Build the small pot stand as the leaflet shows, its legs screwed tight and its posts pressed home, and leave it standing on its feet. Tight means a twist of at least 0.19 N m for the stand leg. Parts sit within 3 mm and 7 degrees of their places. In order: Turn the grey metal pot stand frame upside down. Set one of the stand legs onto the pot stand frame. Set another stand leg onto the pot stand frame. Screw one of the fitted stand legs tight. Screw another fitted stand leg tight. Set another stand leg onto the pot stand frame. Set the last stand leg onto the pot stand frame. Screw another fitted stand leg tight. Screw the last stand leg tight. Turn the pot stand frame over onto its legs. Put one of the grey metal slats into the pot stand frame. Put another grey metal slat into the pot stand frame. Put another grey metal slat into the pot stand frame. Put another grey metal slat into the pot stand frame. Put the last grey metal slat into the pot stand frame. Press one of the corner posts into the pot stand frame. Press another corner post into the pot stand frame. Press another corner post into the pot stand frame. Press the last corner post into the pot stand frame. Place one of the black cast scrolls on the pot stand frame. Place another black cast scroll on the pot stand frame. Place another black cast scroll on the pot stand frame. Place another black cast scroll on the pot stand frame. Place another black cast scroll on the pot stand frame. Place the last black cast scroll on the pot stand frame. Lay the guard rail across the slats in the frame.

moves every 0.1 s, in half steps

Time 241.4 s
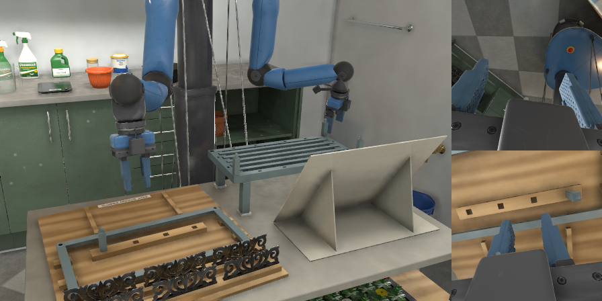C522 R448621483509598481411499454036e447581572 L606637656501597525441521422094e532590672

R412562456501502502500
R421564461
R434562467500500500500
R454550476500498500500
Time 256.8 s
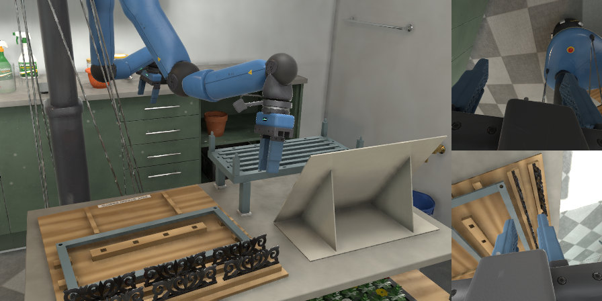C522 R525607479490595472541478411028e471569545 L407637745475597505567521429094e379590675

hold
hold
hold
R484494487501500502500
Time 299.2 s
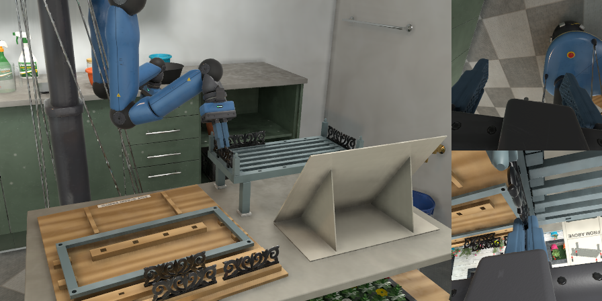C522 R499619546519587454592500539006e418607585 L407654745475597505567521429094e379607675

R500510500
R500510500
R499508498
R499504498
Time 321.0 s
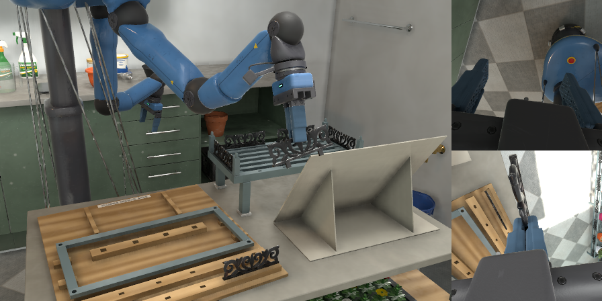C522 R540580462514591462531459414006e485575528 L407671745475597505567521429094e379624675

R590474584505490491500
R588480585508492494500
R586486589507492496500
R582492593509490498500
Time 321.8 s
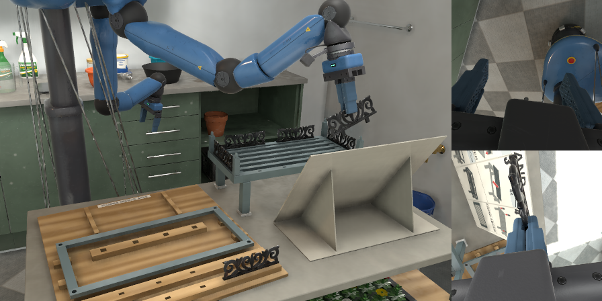C522 R576578504520595476541470414006e503565547 L407671745475597505567521429094e379624675

R549532610512496511500
R538542609511500514500
R525554606512502518500
R510564600512502521500
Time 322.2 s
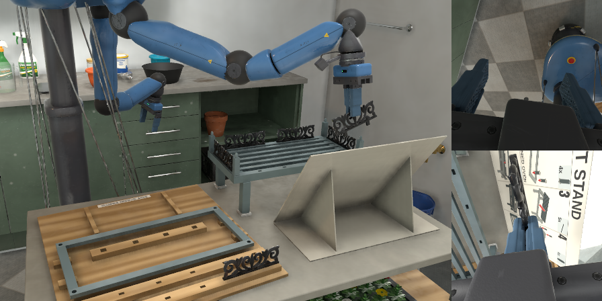C522 R585588528509598485544483412006e509562558 L407671745475597505567521429094e379624675

R497572593509504524500
R485580585506508526500
R474582576504510527500
R470578561503508523500
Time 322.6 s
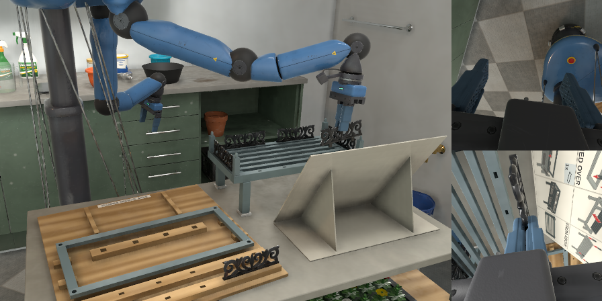C522 R582606547489599490541496409006e511562567 L407671745475597505567521429094e379624675

R472568544501506517500
R482548522500502510500
R494530508501500504500
R498512501
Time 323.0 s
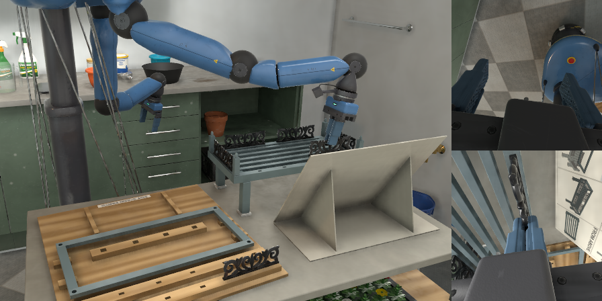C522 R578617553479597491539500408006e511564570 L407671745475597505567521429094e379624675

hold
hold
R498500501
R498502501
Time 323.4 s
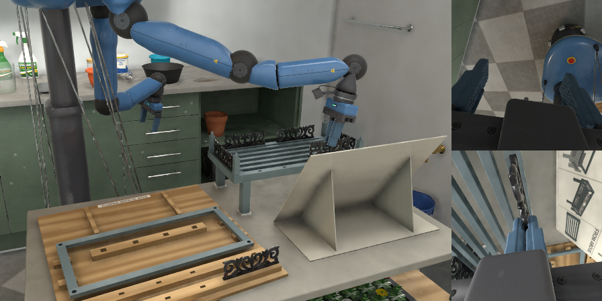C522 R578618554480598491539500408006e511564570 L407671745475597505567521429094e379624675

R498504501
R498504501
R497504500
R497506500
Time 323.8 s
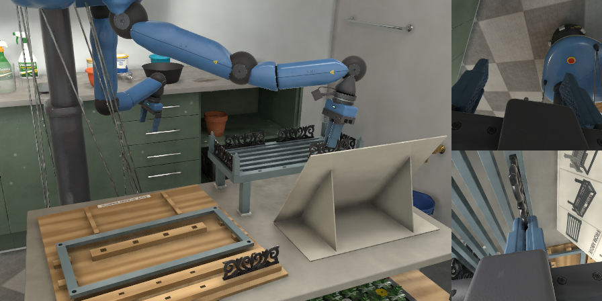C522 R578619554480598491539500408006e510565571 L407671745475597505567521429094e379624675

R500508500
R500508500
R500508500
R499510498
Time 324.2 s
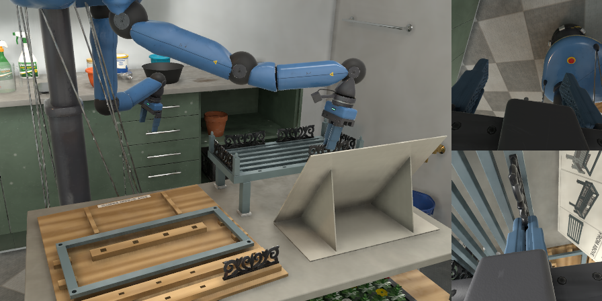C522 R578621554479598492539500408006e511565571 L407671745475597505567521429094e379624675

R500510497
R500508497
hold
R500500497
hold
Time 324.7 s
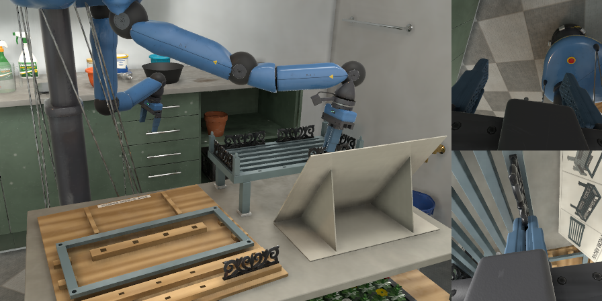C522 R578623554480598492539501408006e511565570 L407671745475597505567521429094e379624675

hold
R500500497500500500516
hold
hold
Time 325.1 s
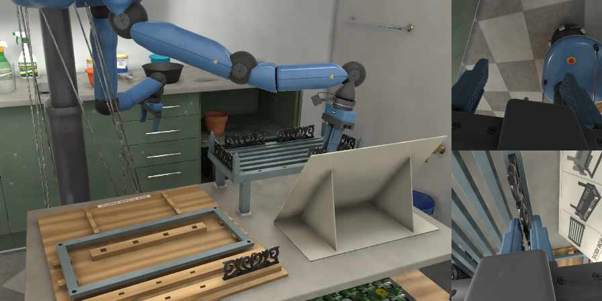C522 R578623554479598492539501408021e511565570 L407671745475597505567521429094e379624675

hold
R500498500499500498500
R500494500499502498500
R503482497499504498500
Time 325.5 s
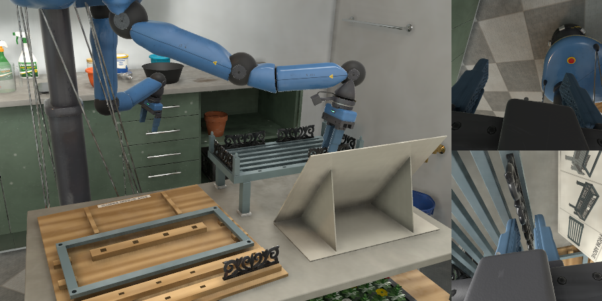C522 R578622553480598492538500407022e510566570 L407671745475597505567521429094e379624675

R507468489499506498506
R509450467498518494500
R510438440494534489500
R505436415491546486500
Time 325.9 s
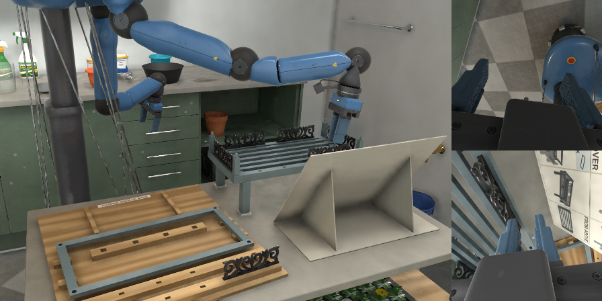C522 R580610544484598492519495402025e511561566 L407671745475597505567521429094e379624675

R501438401490554482500
R493442397490558482500
R489446398492560484500
R480450400494560484500
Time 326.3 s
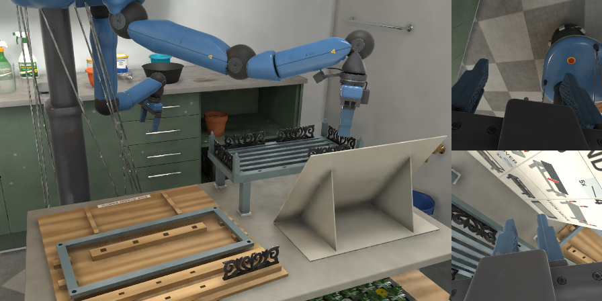C522 R578598521494599490473489404028e509558555 L407671745475597505567521429094e379624675

R471456399494558484500
R464462400494558484500
R460466401496560485500
R454474406499560486500
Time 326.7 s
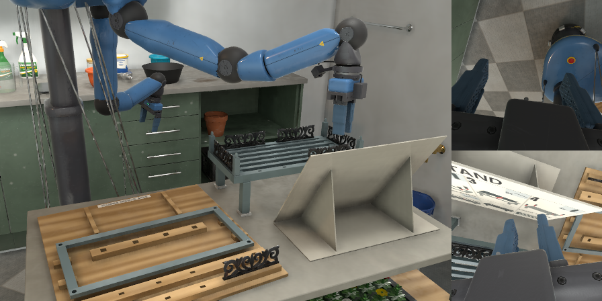C522 R570589498501599488432492427028e504558543 L407671745475597505567521429094e379624675

R450480411500560487500
R447490414503560487500
R445496418504560486500
R439510423507558489500
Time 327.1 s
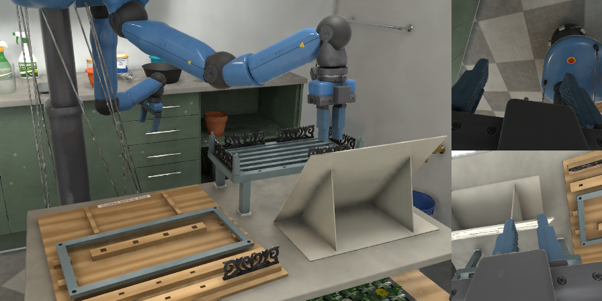C522 R558588480506599490406502466028e497559532 L407671745475597505567521429094e379624675

R439522429508558491500
R437538433511560491500
R438550437514560491500
R439562444516558492500
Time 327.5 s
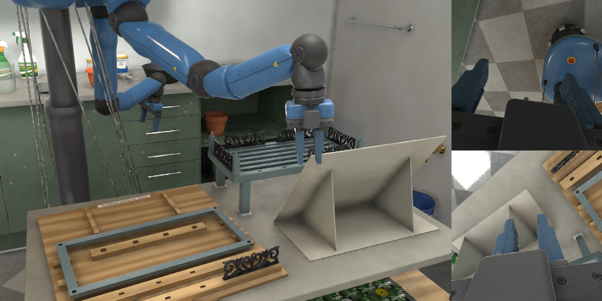C522 R544597465509600496401509512028e487563523 L407671745475597505567521429094e379624675

R438574453518558493500
R438584463518558493500
R437592471519558495500
R437598477519558498500
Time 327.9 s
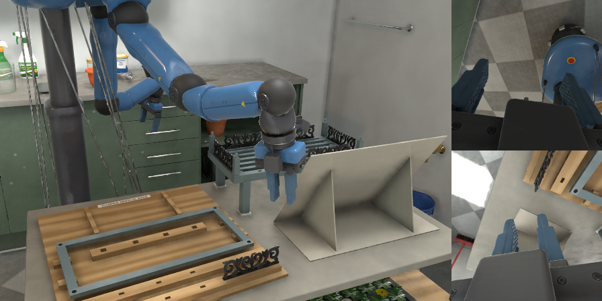C522 R530617457513599506417508555028e476571517 L407671745475597505567521429094e379624675

R437600480517558496500
R438594481515556496500
R444582482512550498500
R457560486510538500500
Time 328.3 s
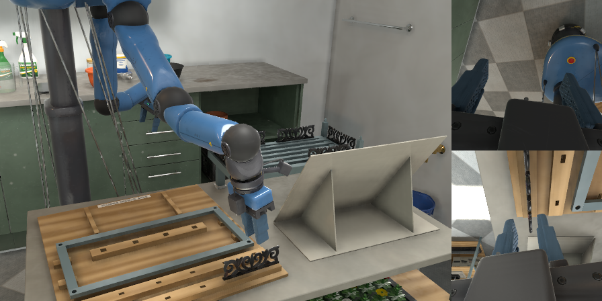C522 R518635453518598510443502582028e466579516 L407671745475597505567521429094e379624675

R472538492506526501500
R487518497
R496506501500504500500
hold
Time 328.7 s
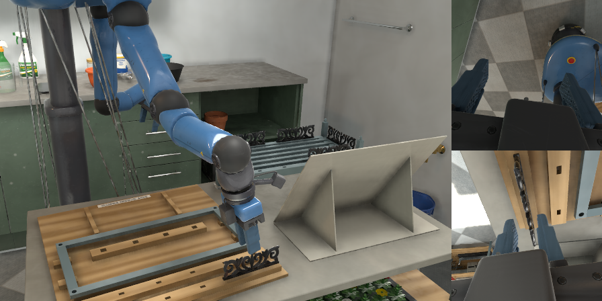C522 R514641452519598510454500589028e464581516 L407671745475597505567521429094e379624675

R500498500
R500500500
R503508500500498500500
R505518503
R508530506
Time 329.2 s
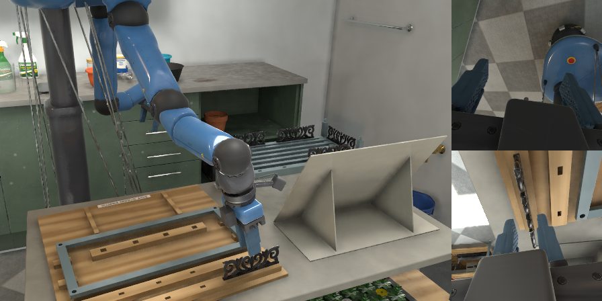C522 R515643452519598511453500588028e464581516 L407671745475597505567521429094e379624675

R508536506499500498472
R507530505
R504520502
R503510500
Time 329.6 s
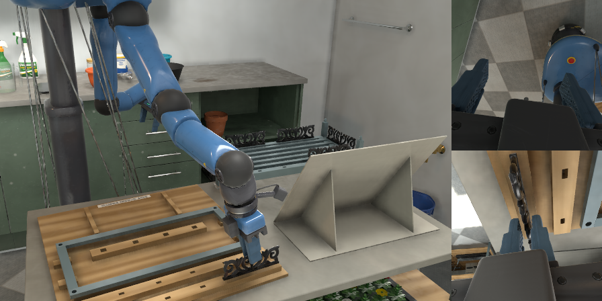C522 R516649453520597510453500588008e465581516 L407671745475597505567521429094e379624675

hold
hold
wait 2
R500498500 L500496500
R500488500e502484499 L500486500e500488500
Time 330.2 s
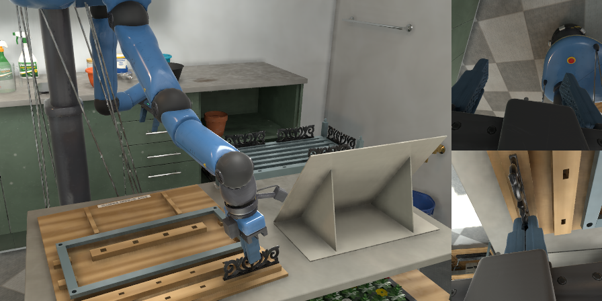C522 R516649453520597510453500588006e465581516 L407671745475597505567521429094e379624675

R500472500e502466499 L500472500e500472500
R500458500e502456499 L500462500e500460500
R498450501500498500500e500458500 L498454501e500458500
R498446501e498460501 L498448501e501458502
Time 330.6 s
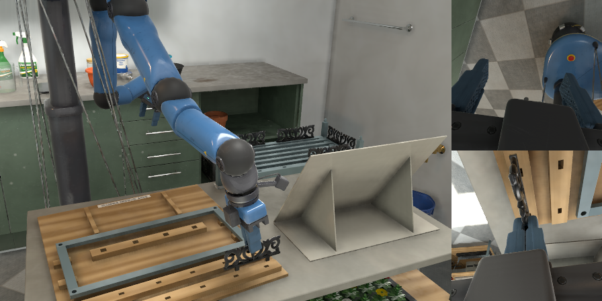C522 R517641453520597510453500588006e465572516 L407662745475597505567521429094e379616675

R500452500e500462500 L500452500e501460502
R500458500e500462500 L500458500e500462500
R500460500e500462500 L500462500e500462500
R500460500e500462500 L500462500e500460500
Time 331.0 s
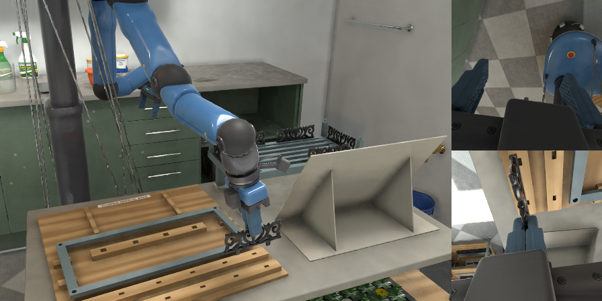C522 R517631453520597511452500588006e465564516 L407652745475597505567521429094e379607675

R500460500e500460500 L500462500e500460500
R498460501e500460500 L500460500e500460500
R500460500e500460500 L500460500e500460500
R500462500e500460500 L500462500e500460500
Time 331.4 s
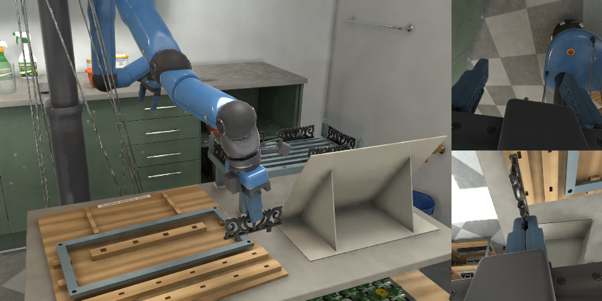C522 R517622453520597511452500588006e465555516 L407644745475597505567521429094e379598675

R500462500e500460500 L500464500e500460500
R500468500e500458500 L498470501e499460498
R499480498e502466499 L498482501e499470498
Re500484500
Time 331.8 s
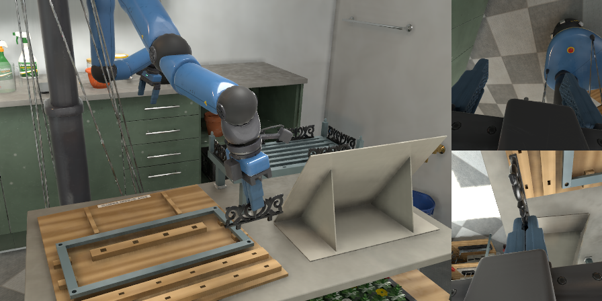C522 R517616453520597511452500588006e465546516 L407637745475597505567521429094e379590675

L500498500
hold
hold
hold
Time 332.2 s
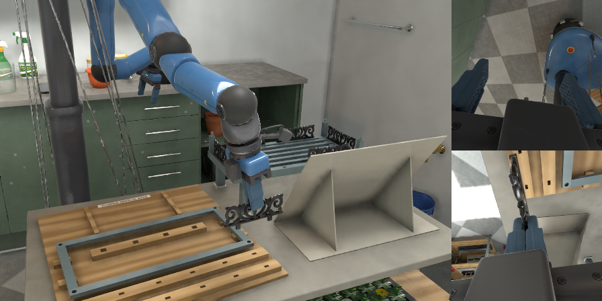C522 R516616453520597511452500588006e465546515 L407637745475597505567521429094e379590675

R506498516501500502500
R512496537504500502500
R519496564507500502500
R523494587508498504500
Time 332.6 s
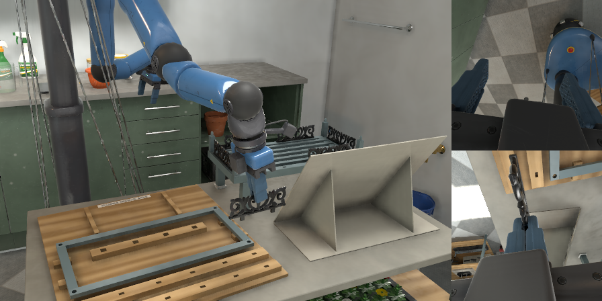C522 R520615463518597514452496588006e466553521 L407637745475597505567521429094e379590675

R521494607508498504500
R516494617508498504500
R513494619
R514494618501502502500
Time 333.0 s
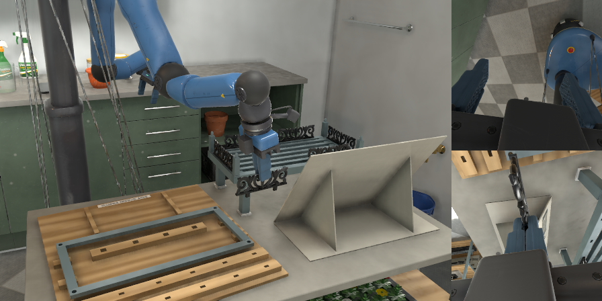C522 R523614486516597517451493587006e464568537 L407637745475597505567521429094e379590675

R518496617499504498500
R523496616496504498500
R527494615495506497500
R529494611495508497500
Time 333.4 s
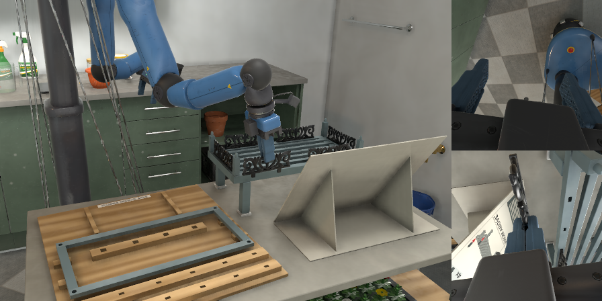C522 R529613514519597512456497590006e459579554 L407637745475597505567521429094e379590675

R528494606495508497500 L500500500
R527494602497508497500
R516502583499508498500
R507514559
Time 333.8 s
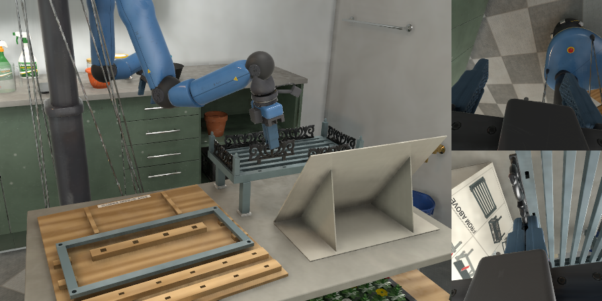C522 R533613535521598508461501592006e456583566 L407637746475597505567521429094e379590675

R505518532
R503516510
R501510502500502500500
hold
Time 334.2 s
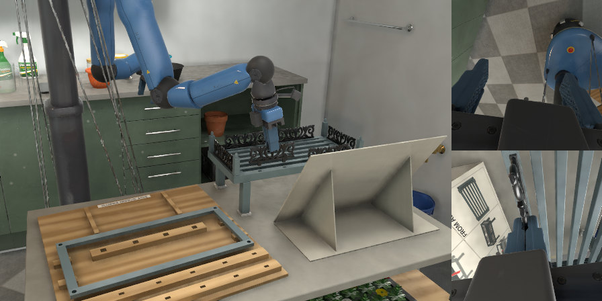C522 R534616537521598508462500592006e455584568 L407637745475597505567521429094e379590675

hold
hold
R499500498
R499504496
R502508493502498499500
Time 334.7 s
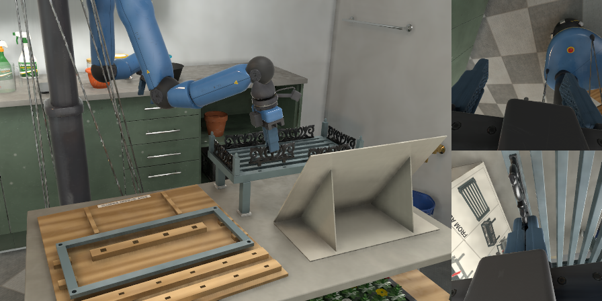C522 R534616537521598508462500592006e455584568 L407637745475597505567521429094e379590675

R502510493
R501508494
R500506497
R500504500
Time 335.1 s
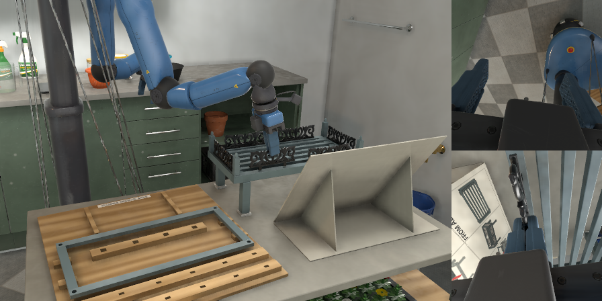C522 R534619536521597509461500592006e455584568 L407637745475597505567521429094e379590675

R501504502
R501506502
R500508500
R500508500
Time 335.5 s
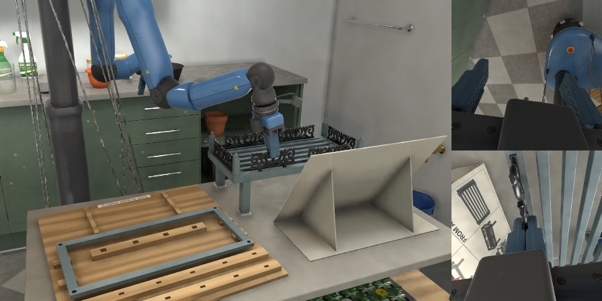C522 R534620536521597509461500592006e454584568 L407637745475597505567521429094e379590675

R500508500
R501510502
R500508500
R500504500
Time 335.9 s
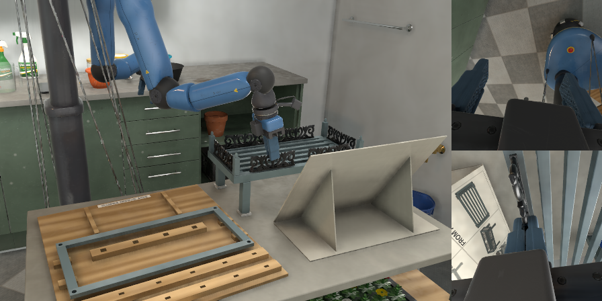C522 R534622536521597509461500592006e454585568 L407637745475597505567521429094e379590675

R500502500
hold
hold
R498502501500500500516
R498502501500498500500
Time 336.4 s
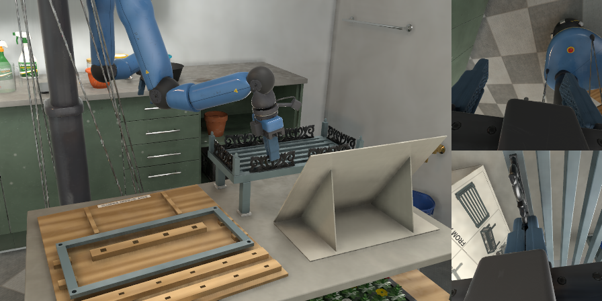C522 R534622536521597509461500592006e454585568 L407637745475597505567521429094e379590675

hold
R500502500500500500500
R500500500500502500500
R499496498
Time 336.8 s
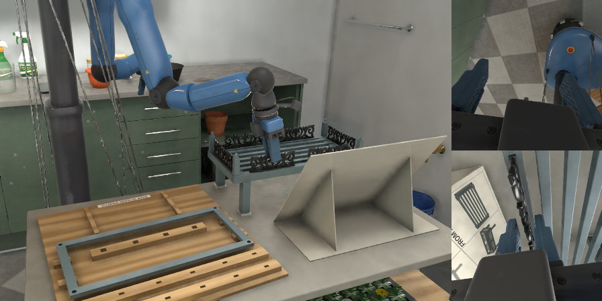C522 R534623536521597509461500592022e454585568 L407637745475597505567521429094e379590675

R496484498
R496470498
R496450498500500497500
R496434498499500496500
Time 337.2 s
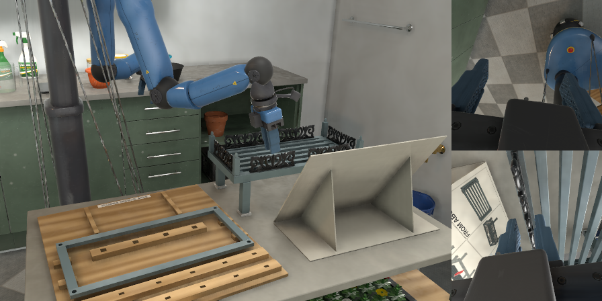C522 R533614536522597508461501592022e454584568 L407637745475597505567521429094e379590675

R499442498
R502458499499500498500
R502478499
R500494500
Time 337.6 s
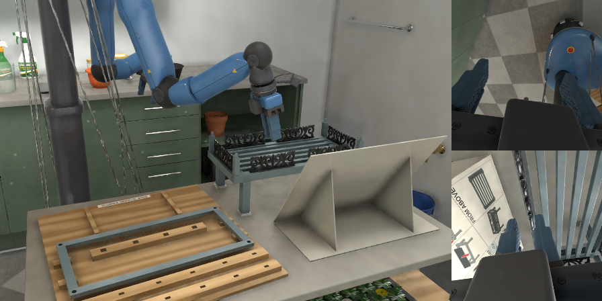C522 R533606535523597507461502592022e456583566 L407637745475597505567521429094e379590675

hold
hold
B500500498
B500501489
B499503477
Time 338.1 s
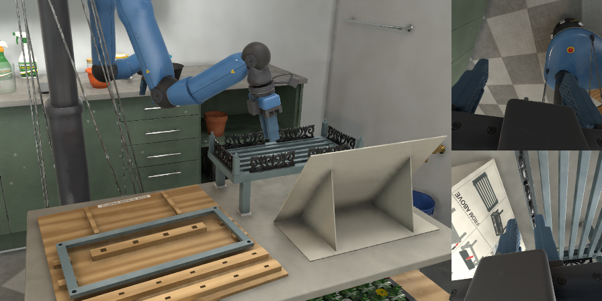C522 R531606532523597507464502593022e455583566 L409637745475597506566521427094e379590675

B499505465
B499506455
B499506446
B498507438
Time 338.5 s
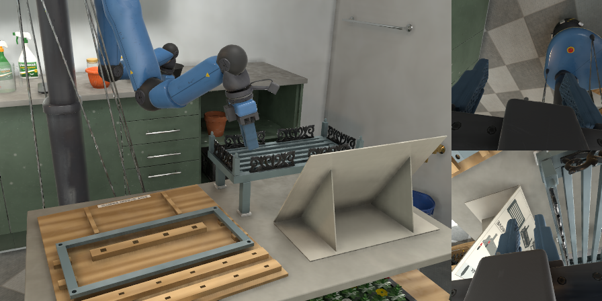C522 R514606514524597503478502597022e446583559 L426637743477597509554521418094e385590678

B498508432
B499509427
B499509425
B498509425
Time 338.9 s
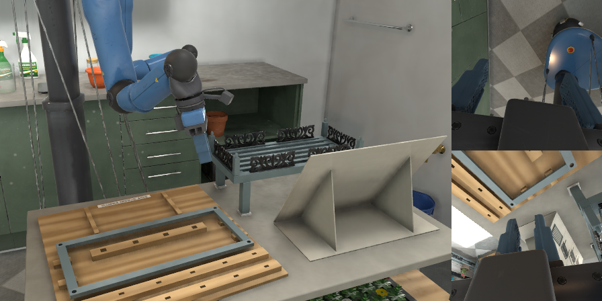C522 R484607491524597498500502600022e428583551 L449637734479597514534521408094e395590680

B498509428
B499508431
B499507437
B498507445
